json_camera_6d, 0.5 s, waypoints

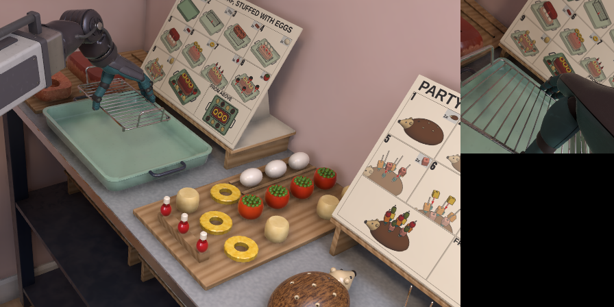R -252 -123 1372, -14 84 53, 78 -23 58, 93, tips 15 -18 118, 22 111 115, 4 112 119, -13 112 116, -29 103 98. Base. Camera 731, 12 -85 -52
{"arm": {"position": [-0.252, -0.123, 1.372], "rotation": [-0.609, -0.495, 0.620, 0.780, -0.233, 0.580], "gripper": 0.093, "thumb": [0.015, -0.018, 0.118], "index": [0.022, 0.111, 0.115], "middle": [0.004, 0.112, 0.119], "ring": [-0.013, 0.112, 0.116], "little": [-0.029, 0.103, 0.098]}, "base": [0.000, 0.000, 0.000]}

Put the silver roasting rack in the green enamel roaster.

{"arm": {"position": [-0.253, -0.123, 1.373], "rotation": [-0.609, -0.493, 0.621, 0.780, -0.232, 0.581], "gripper": 0.093, "thumb": [0.014, 0.020, 0.122], "index": [0.021, 0.090, 0.121], "middle": [0.005, 0.100, 0.121], "ring": [-0.012, 0.103, 0.119], "little": [-0.029, 0.103, 0.098]}, "base": [-0.005, -0.033, 0.000]}
